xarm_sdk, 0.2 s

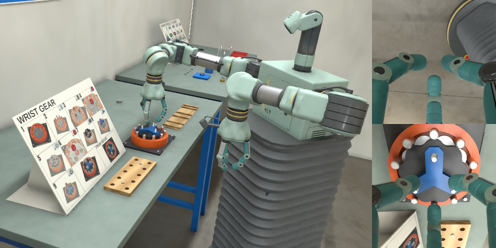R 465 -291 103, 0 0 -100, -25 97 0, 38, tips 0 -27 147, 24 14 147, -23 14 146. L 409 166 141, 0 0 -100, -16 -99 0, 21, tips 0 18 146, 16 -9 147, -16 -9 147. Base. Camera 1030 954 676, -46 -80 -39, -88 46 11
right.set_servo_cartesian([464.7, -290.8, 103.3, -179.9, 0.0, -165.4])
right.set_gripper_position(227)
right.move_thumb(0.0, -26.8, 146.6)
right.move_index(23.9, 13.5, 146.8)
right.move_middle(-23.0, 13.6, 146.0)
left.set_servo_cartesian([409.4, 165.6, 140.5, -179.9, 0.0, -9.1])
left.set_gripper_position(126)
left.move_thumb(0.0, 18.4, 146.3)
left.move_index(16.0, -9.4, 146.6)
left.move_middle(-16.3, -8.9, 146.6)
base.move(0.0, 0.0, 0.0)

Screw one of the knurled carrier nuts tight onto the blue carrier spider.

right.set_servo_cartesian([465.0, -290.8, 105.9, -180.0, 0.0, -165.4])
right.set_gripper_position(228)
right.move_thumb(0.0, -26.8, 147.1)
right.move_index(23.7, 13.5, 146.1)
right.move_middle(-22.6, 13.4, 146.1)
left.set_servo_cartesian([409.3, 165.5, 140.6, -179.9, 0.1, -9.1])
left.set_gripper_position(125)
left.move_thumb(0.0, 18.0, 146.2)
left.move_index(16.0, -9.4, 146.1)
left.move_middle(-16.8, -9.3, 146.4)
base.move(0.1, 0.0, 0.0)
